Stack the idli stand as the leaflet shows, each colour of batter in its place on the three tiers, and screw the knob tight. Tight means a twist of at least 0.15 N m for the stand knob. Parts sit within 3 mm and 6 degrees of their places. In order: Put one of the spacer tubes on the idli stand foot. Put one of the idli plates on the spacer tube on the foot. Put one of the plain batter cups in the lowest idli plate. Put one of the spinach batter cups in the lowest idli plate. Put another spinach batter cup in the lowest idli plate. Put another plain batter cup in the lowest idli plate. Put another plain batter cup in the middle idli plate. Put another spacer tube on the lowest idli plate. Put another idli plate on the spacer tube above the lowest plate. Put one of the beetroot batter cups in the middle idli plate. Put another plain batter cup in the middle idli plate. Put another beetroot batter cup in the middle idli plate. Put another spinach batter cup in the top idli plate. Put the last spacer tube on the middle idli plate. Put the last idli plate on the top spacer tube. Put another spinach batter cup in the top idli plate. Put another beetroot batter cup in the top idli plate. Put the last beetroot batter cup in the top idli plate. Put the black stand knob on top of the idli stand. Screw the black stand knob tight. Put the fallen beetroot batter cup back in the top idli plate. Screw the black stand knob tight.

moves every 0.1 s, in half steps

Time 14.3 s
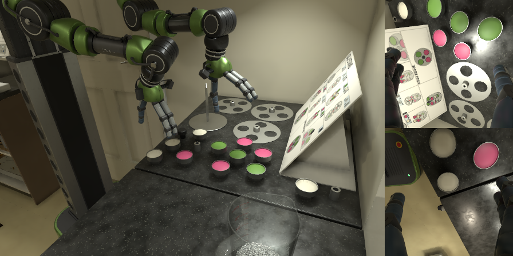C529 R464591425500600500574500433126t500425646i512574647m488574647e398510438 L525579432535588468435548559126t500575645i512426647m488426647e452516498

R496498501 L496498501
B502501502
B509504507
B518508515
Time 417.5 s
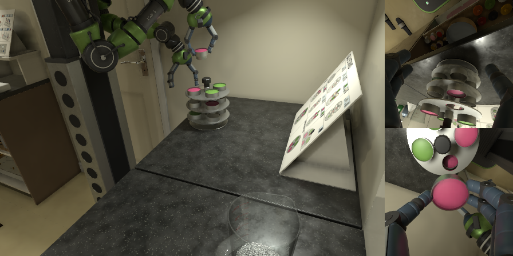C529 R504552501500600508400501492044t500470645i512531646m488531646e422540457 L484593526502593462590515541107t500563646i512439647m488439647e387517565

R484558518476494499500 L529516532526518482500
R491572509 L528514528522516485500t500501500i500499500
R494576499496498501500 L521510521518512487500
R495574495 L514508514513508490500
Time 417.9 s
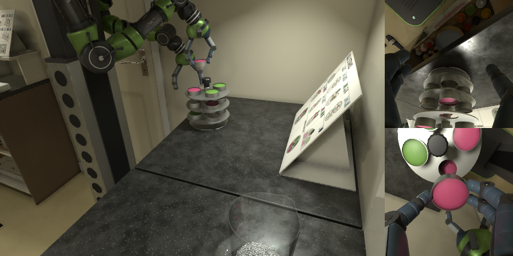C529 R503564503500600499401500489044t500470645i512531646m488531646e419541457 L489595531507596473594502534109t500564646i512438647m488437647e389519564

R497566492 L507504507507506495500
R499558494
R499548496
R502542498
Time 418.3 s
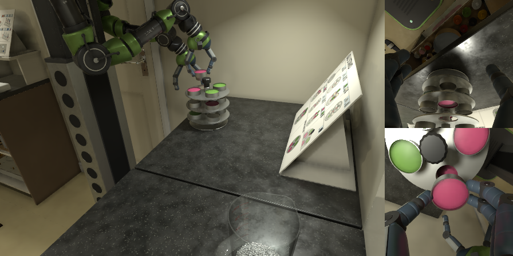C529 R503574502500600500401500489044t500470645i512531646m488531646e416542455 L490596532508597475595500532109t500564646i512438647m488437647e389519564

R502532498
R501526496
R499516496
hold
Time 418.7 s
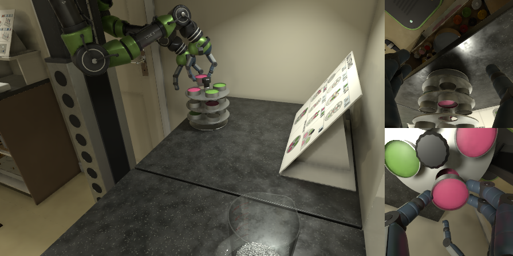C529 R503578501500600500401500489044t500470645i512531646m488531646e415542454 L490596532508597475595500533109t500564646i512438647m488437647e389519564

hold
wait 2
Rt500512498i500488497m500489497
hold
R497500496
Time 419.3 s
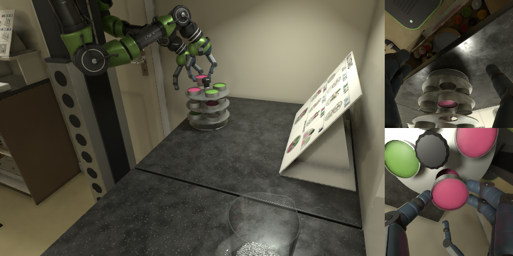C529 R503578501500600500401500489044t500469645i512531646m488530646e415542454 L490596532508597475595500533109t500564646i512438647m488437647e389519564

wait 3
R500498500
hold
hold
R499500496
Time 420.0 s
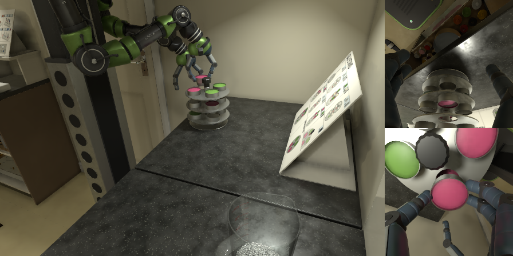C529 R503578501500600500401500489044t500469645i512531646m488530646e415542454 L490596532508597475595500533109t500564646i512438647m488437647e389519564

R501504494
R503508494
R503510495
R502512498
